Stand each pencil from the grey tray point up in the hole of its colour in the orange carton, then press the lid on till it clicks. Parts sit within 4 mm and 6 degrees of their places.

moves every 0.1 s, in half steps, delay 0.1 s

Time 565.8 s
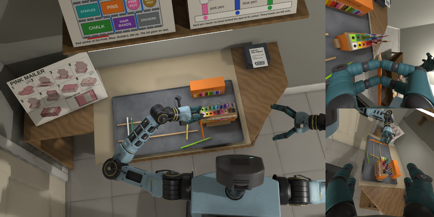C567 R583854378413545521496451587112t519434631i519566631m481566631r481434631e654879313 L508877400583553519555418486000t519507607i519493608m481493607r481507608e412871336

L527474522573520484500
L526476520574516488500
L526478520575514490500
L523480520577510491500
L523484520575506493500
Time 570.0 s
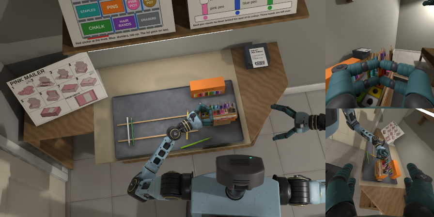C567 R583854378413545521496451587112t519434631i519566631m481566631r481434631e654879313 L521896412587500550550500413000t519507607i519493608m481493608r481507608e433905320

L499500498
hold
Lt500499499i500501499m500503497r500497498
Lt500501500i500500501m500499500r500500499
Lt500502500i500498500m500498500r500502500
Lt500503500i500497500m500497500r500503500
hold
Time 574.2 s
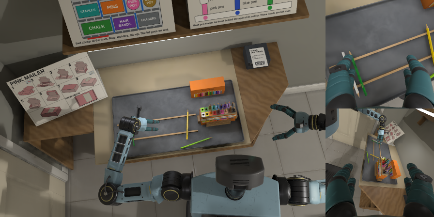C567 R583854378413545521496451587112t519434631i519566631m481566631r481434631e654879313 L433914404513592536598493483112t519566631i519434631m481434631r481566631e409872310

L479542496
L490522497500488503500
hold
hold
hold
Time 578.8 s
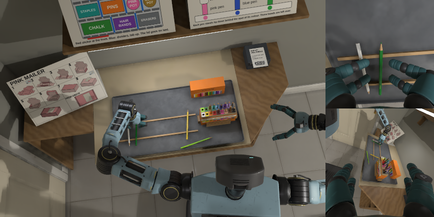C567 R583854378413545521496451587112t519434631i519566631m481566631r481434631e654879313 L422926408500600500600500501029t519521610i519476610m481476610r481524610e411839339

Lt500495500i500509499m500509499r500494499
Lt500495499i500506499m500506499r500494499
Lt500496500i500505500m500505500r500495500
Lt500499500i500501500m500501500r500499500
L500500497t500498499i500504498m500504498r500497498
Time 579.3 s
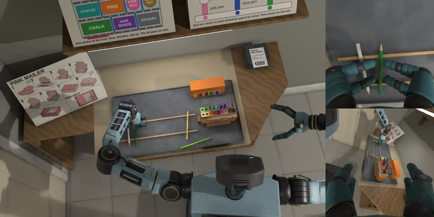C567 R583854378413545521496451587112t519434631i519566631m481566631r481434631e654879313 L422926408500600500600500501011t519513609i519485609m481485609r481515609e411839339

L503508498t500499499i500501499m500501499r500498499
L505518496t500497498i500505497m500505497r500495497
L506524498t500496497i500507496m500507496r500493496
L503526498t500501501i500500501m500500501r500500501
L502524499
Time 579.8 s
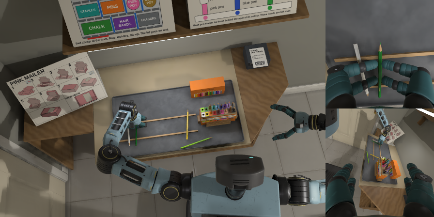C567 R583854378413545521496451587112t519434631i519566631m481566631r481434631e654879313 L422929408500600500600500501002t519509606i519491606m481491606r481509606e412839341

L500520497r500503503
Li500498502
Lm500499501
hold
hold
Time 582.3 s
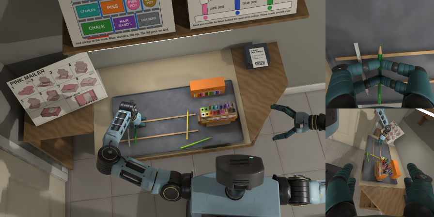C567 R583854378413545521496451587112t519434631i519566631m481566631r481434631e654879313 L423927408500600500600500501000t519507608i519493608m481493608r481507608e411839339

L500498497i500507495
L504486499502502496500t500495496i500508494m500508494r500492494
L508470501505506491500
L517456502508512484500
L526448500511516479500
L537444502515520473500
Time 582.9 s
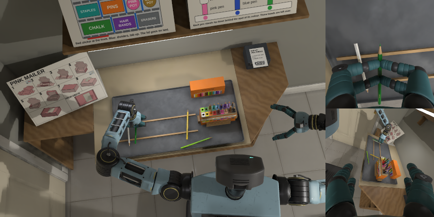C567 R583854378413545521496451587112t519434631i519566631m481566631r481434631e654879313 L424922408506600503600494497000t519507608i519493608m481493608r481507608e409841335

L547446502520522470500
L555446503523524467500
L560448502524524466500
L563450500526524468500
L566450500527522469500
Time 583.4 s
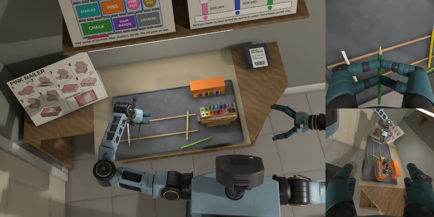C567 R583854378413545521496451587112t519434631i519566631m481566631r481434631e654879313 L435911409528595514595475479000t519507608i519493608m481493608r481507608e406851326

L568450500528522471500
L570450502530520470500
L572454502531520471500e502542476
L571454504534518472500e504536482
L574456504534518472500
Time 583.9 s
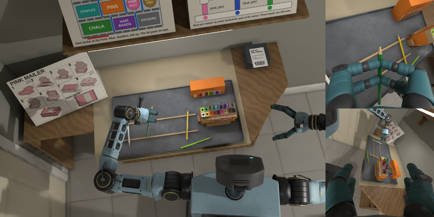C567 R583854378413545521496451587112t519434631i519566631m481566631r481434631e654879313 L449901410549583527584464459000t519507608i519493608m481493608r481507608e406861320

L575456503535516473500
L577456501535514473500
L578456503536514475500
L578456506536514475500
L577458509536512475500
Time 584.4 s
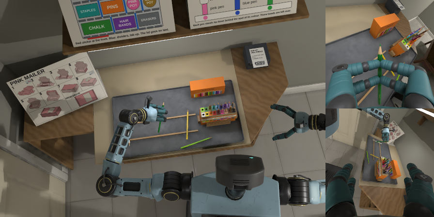C567 R583854378413545521496451587112t519434631i519566631m481566631r481434631e654879313 L465892412566565539572462442000t519507608i519493608m481493608r481507608e408868318

L577458509537512476500
L580456506537510476500
L582456505539510478500e506522508
L584458504539508478500
L586460504540508480500
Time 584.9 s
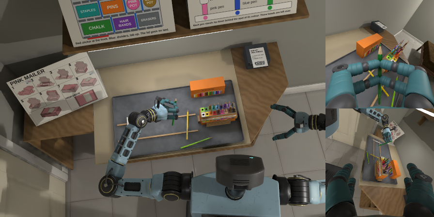C567 R583854378413545521496451587112t519434631i519566631m481566631r481434631e654879313 L482883414578542547561469427000t519507608i519493608m481493608r481507608e409872319

L586462504540506480500
L588464506539506482500
L589464507539506482500
L586468507539506485500
L583474507537506486500
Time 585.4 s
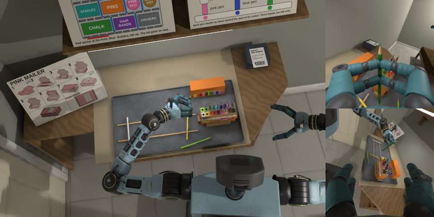C567 R583854378413545521496451587112t519434631i519566631m481566631r481434631e654879313 L500874416584518552554483418000t519507608i519494608m481493608r481507608e413879326

L574484504534506489500
L565494503528506491500
L547508502521504494500
L530520500515502496500
L514520499510502500500
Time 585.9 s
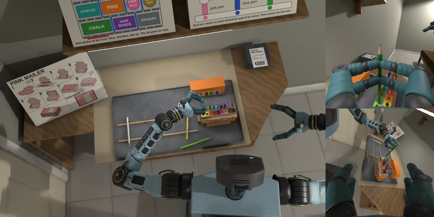C567 R583854378413545521496451587112t519434631i519566631m481566631r481434631e654879313 L513872417586502550550498414000t519507608i519493608m481493608r481507608e421891331

L506514498
L502506499503500500500
hold
hold
Lr500492493
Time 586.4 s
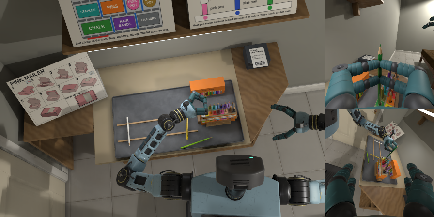C567 R583854378413545521496451587112t519434631i519566631m481566631r481434631e654879313 L515875417586500550550500413000t519507608i519493608m481493608r481507608e422893330

L500500497
L506504498
L509508498
L507512500
L502510499
hold
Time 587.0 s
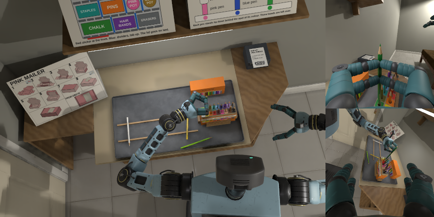C567 R583854378413545521496451587112t519434631i519566631m481566631r481434631e654879313 L516876417586500550550500414000t519507608i519493608m481493608r481507608e423894330

L499502498
hold
hold
L500506497
L502512499
L502518499
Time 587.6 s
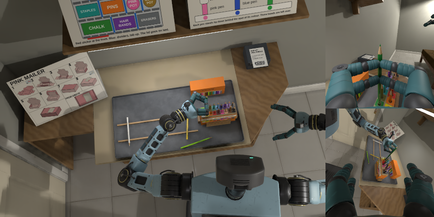C567 R583854378413545521496451587112t519434631i519566631m481566631r481434631e654879313 L516877417586500550550501414000t519507608i519493608m481493608r481507608e423894330

L502522499
L500532500
L500540500497500500500
L498556501
L498568501
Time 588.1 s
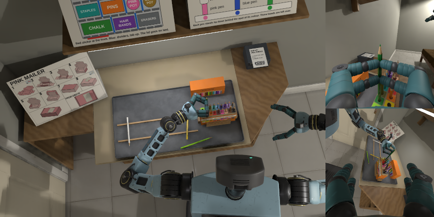C567 R583854378413545521496451587112t519434631i519566631m481566631r481434631e654879313 L516883418587501550550500413000t519507608i519493608m481493608r481507608e427898328

L498572501
L499566498
L500546497
L500524497
hold
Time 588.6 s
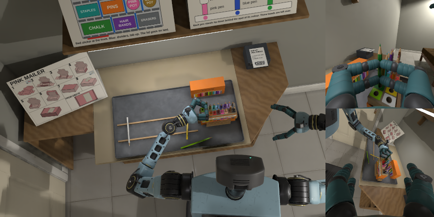C567 R583854378413545521496451587112t519434631i519566631m481566631r481434631e654879313 L516896418587501550550499413000t519507608i519493608m481493608r481507608e432904324

hold
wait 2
Lt500498498i500504497m500504497r500495496
Lt500500501i500499500m500499500r500500499
Lt500502500i500498500m500498500r500502500
Lt500504500i500496500m500496500r500504500
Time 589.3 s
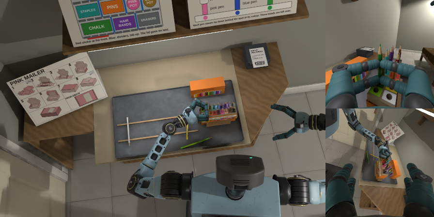C567 R583854378413545521496451587112t519434631i519566631m481566631r481434631e654879313 L516897418586501550550499414000t519508608i519493608m481492608r481507608e432904323

Li500497500m500497500
Lt500502500
L498498497i500498501m500498501
L496496495t500501501r500501501
L488494491
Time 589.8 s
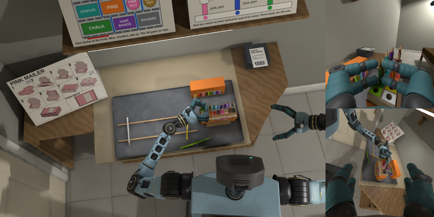C567 R583854378413544521496451587112t519434631i519566631m481566631r481434631e654879313 L516897418586501550550499414006t519511608i519489608m481489609r481511608e432904323

L479488486
L471474482
L468452482
L471426482
L475402484
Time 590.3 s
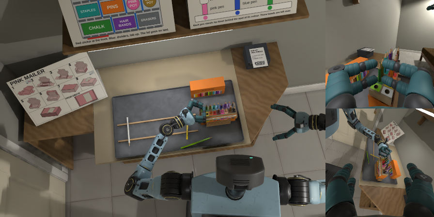C567 R583854378413544521496451587112t519434631i519566631m481566631r481434631e654879313 L511892415586501550550499414008t519512609i519488609m481488609r481512609e427900321

L482406486
L490436490
hold
hold
hold
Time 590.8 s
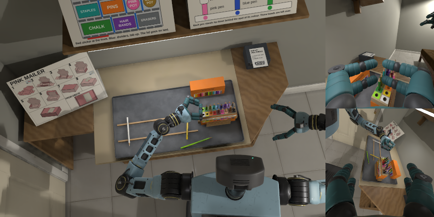C567 R583854378413544521496451587112t519434631i519566631m481566631r481434631e654879313 L508878413586501550550499414008t519512609i519488609m481488609r481512609e421893323

hold
L494494499490508507500t500506500i500494500m500494500r500506500
L487492500480516513500t500515503i500484503m500484503r500516503
L477500503465520524500t500526513i500472516m500472516r500528516
L467512503457522533500t500531520i500465521m500465521r500535521
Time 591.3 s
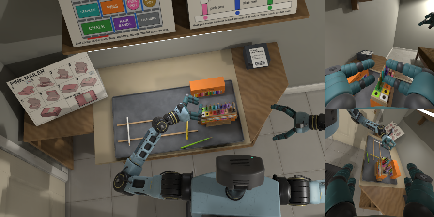C567 R583854378413545521496451587112t519434631i519566631m481566631r481434631e654879313 L507878413589511544544494411035t519526614i519475614m481475614r481525614e418888326

L456526501449516545500t500539517i500459517m500459517r500541517
L447536500445510550500t500527509i500471508m500471508r500529508
L441544502444498555500i500483502m500483502r500518502
L441548505445488560500t500505500
L444552505449478562500
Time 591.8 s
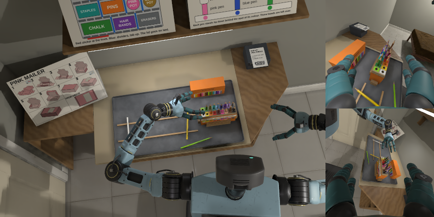C567 R583854378413545521496451587112t519434631i519566631m481566631r481434631e654879313 L497886414581553526545475414112t519565631i519435631m481435631r481566631e413874336

L446554506453470564500i500499500m500499500
L451554505460462563500
L455554504466454561500
L460556503474446561500
L461556502480442559500
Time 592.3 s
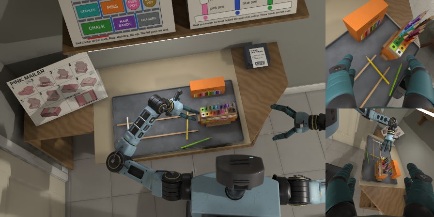C567 R583854378413545521496451587112t519434631i519566631m481566631r481434631e654879313 L486899415543587522576478438112t519566631i519434631m481434631r481567631e416871345

L466558501487438558500
L468558502493436556500
L474558500499436551500
L482556499503440546500
L489554496504452535500
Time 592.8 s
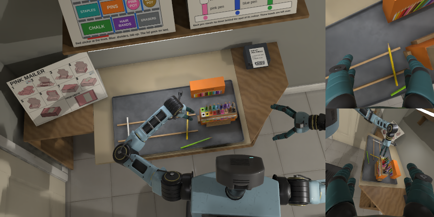C567 R583854378413545521496451587112t519434631i519566631m481566631r481434631e654879313 L479911416497597525597508479112t519566631i519434631m481434631r481567631e423874354

L495550496505466524500
L499536496
L499520496502492506500
hold
hold
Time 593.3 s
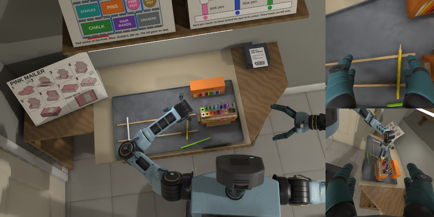C567 R583854378413545521496451587112t519434631i519566631m481566631r481434631e654879313 L478918415483595525598519494112t519566631i519434631m481434631r481567631e427877356

hold
hold
L497510500
L496522501
L493526500
L494522499
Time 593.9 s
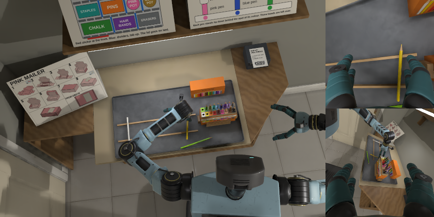C567 R583854378413545521496451587112t519434631i519566631m481566631r481434631e654879313 L477921416483595525598519494112t519566631i519434631m481434631r481567631e427878355

L499516498
L499512498
L494508499
L489502499
L482500499
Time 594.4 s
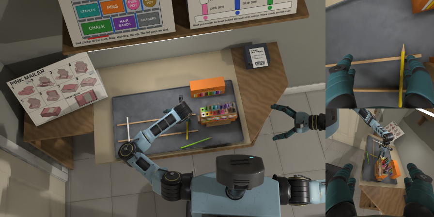C567 R583854378413545521496451587112t519434631i519566631m481566631r481434631e654879313 L476923416483595525598519494112t519566631i519434631m481434631r481567631e426878354

L479500499
L477500500
L477500500
L479500499
L479498499
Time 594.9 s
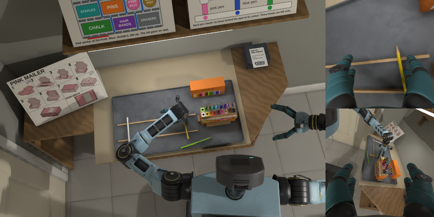C567 R583854378413544521496451587112t519434631i519566631m481566631r481434631e654879313 L472924416483595525598519494112t519566631i519434631m481434631r481567631e424877352

L486494498
L492486499
L497474500
L497464500
L497470500
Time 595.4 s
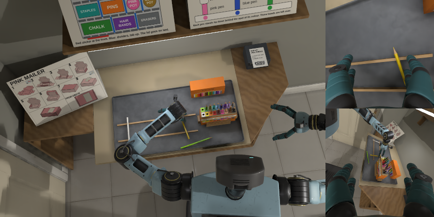C567 R583854378413545521496451587112t519434631i519566631m481566631r481434631e654879313 L470920416483595525598519494112t519566631i519434631m481434631r481567631e422875352

L499482498
hold
hold
hold
L508490494496490495500t500494500i500506500m500506500r500494500
L520486490491480489500t500488500i500512500m500512500r500488500
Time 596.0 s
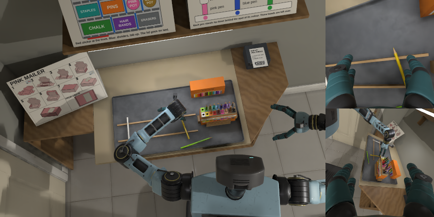C567 R583854378413545521496451587112t519434631i519566631m481566631r481434631e654879313 L470918416483595525598519494112t519566631i519434631m481434631r481566631e423875352

L534494489485468481500t500489500
L547510492480460477500t500489499i500510499m500510499r500490499
L548526493476458475500t500489499i500510499m500510499r500490499
L545538496475458477500t500488495i500511498m500511499r500489500
L533542497477466480500t500486487i500512491m500512492r500489493
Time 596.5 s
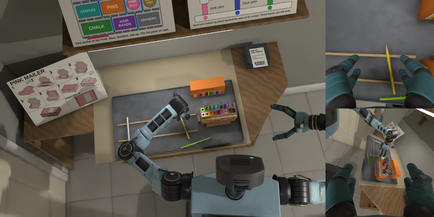C567 R583854378413545521496451587112t519434631i519566631m481566631r481434631e654879313 L478919414492599510598506516081t519547631i519450631m481450631r481550631e429879357

L523540497483474485500t500483482i500515485m500514486r500487487
L512528499t500487485i500516483m500516483r500484482
L506514498496492495500t500491490i500513487m500513486r500486485
Lt500491495i500509491m500510490r500490489
Lt500490498i500508495m500508494r500491494
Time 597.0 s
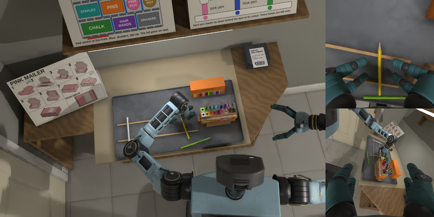C567 R583854378413545521496451587112t519434631i519566631m481566631r481434631e654879313 L482926414500600500595500531038t519526611i519472613m481471614r481529614e431882358

L499500498t500490499i500508497m500508497r500492497
Lt500495499i500509498m500509498r500490498
Lt500495500i500509499m500511499r500489499
Lt500496500i500506499m500506499r500494499
L498500497i500505500m500505500r500495500
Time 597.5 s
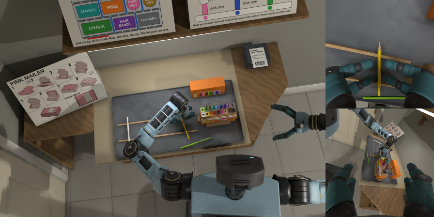C567 R583854378413545521496451587112t519434631i519566631m481566631r481434631e654879313 L482926414500600500595500531015t519515609i519483609m481484609r481516609e431882358

Lt500499499i500502499m500502499r500498499
Lt500497498i500505497m500505497r500494497
Lt500499499i500502499m500502499r500498499
Lt500497499i500504498m500504498r500496498
Lt500501502i500500502m500499502r500501502
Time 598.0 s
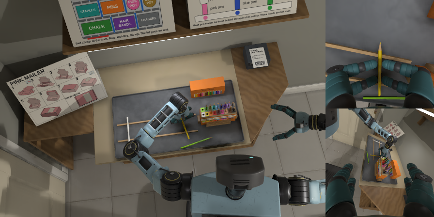C567 R583854378413545521496451587112t519434631i519566631m481566631r481434631e654879313 L482926414500600500595500531005t519510608i519489607m481490607r481510607e431882358

Li500499502
L498506501t500502501
L498518501
L498526501
L499530498
L499526498
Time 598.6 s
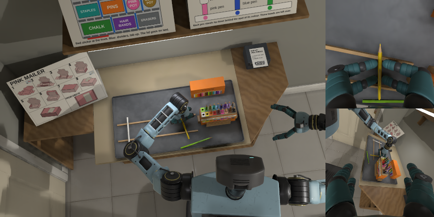C567 R583854378413545521496451587112t519434631i519566631m481566631r481434631e654879313 L482929415500600500595500531008t519512609i519488609m481488609r481512609e432883357

L498522497
L498514497
hold
hold
hold
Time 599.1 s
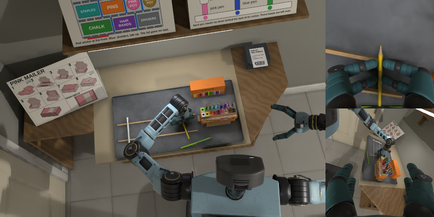C567 R583854378413544521496451587112t519434631i519566631m481566631r481434631e654879313 L482932414500600500595500531008t519512609i519488609m481488609r481512609e431883357

Lt500495501i500505501m500505500r500495500
hold
Lm500505500r500495500
Lt500500499i500501499m500502498r500498498
L499502498t500498497i500504496m500504496r500496496
L499500498
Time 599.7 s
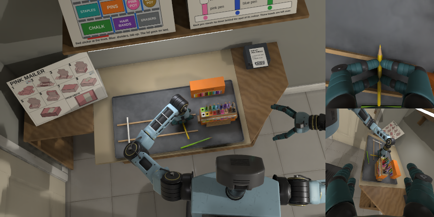C567 R583854378413544521496451587112t519434631i519566631m481566631r481434631e654879313 L482932414500600500595500531001t519509609i519492609m481491610r481509610e431883357

L499496498t500498499i500503498
L499490498m500502499r500497499
L499480498r500498499
L499466498m500503499r500497499
L500464500t500498499i500503498m500504498r500497498
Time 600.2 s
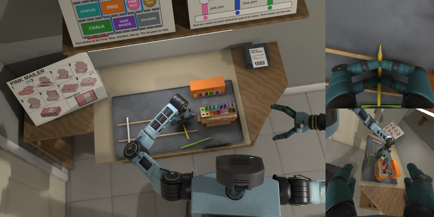C567 R583854378413545521496451587112t519434631i519566631m481566631r481434631e654879313 L482930414500600500595500531000t519508608i519493608m481492608r481507608e431883357

Lt500498498i500504497r500496497
Lt500497498i500505497m500505497r500495497
Li500505496m500505496r500495496
L499498498i500506496m500506496r500494496
L499498498500502500500t500496497i500506495m500506495r500493495
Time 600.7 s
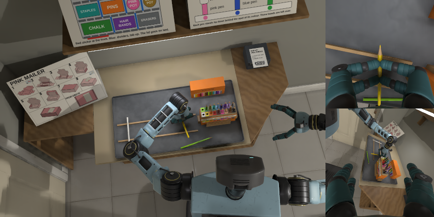C567 R583854378413545521496451587112t519434631i519566631m481566631r481434631e654879313 L482927414500600500595500531000t519507608i519493608m481493608r481507608e431882358

Li500507495m500507495
Li500508494m500507494r500492494
L499498498m500508494
L499490496502500496500t500495496
L499480496504500489500
